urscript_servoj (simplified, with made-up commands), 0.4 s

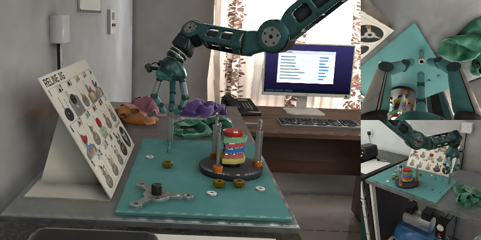R joints 31 41 55 34 -75 120, 586 -231 117, 0 0 -100, -90 -44 0, 31, tips 0 -24 152, 21 12 152, -20 12 153. Torso joints 844. Base. Camera 530 1129 400, 2 -97 -23, -100 -3 3
servoj([0.5344, 0.7181, 0.9613, 0.5930, -1.3022, 2.0973])
rq_move(201)
set_thumb([0.000, -0.024, 0.152])
set_index([0.021, 0.012, 0.152])
set_middle([-0.020, 0.012, 0.153])
set_torso([0.844])
set_base([0.000, 0.000, 0.0000])

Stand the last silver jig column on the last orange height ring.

servoj([0.5350, 0.7155, 0.9619, 0.5937, -1.3008, 2.0958])
set_middle([-0.021, 0.012, 0.153])
set_base([0.000, 0.000, -0.0001])
